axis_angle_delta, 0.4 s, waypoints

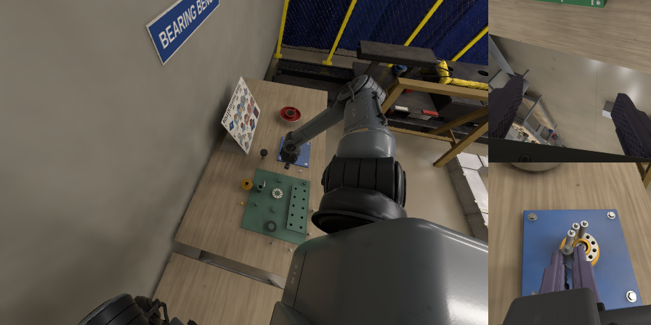R 153 -686 983, -2 -78 -62, -95 -17 25, 10. L 200 189 1239, -53 37 -76, -15 -93 -35, 94. Base. Head -66 60. Camera 187 -60 1765, 20 -45 -87, -91 -41 0

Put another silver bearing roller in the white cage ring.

right position: -0.2 -1.4 0.1; rotation: -0.22 -0.70 -0.68 7.7; gripper: 0.0
left position: 0.0 0.0 0.0
base: 0.0 0.0 0.0
head: 0.1 0.0
